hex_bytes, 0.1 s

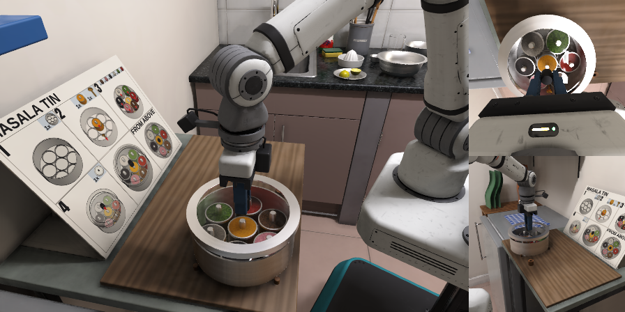R 4 368 404, 0 100 0, 21 0 98, 23. Camera 490, -2 56 83, 100 3 0

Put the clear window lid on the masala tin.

80780281A800800800FF1
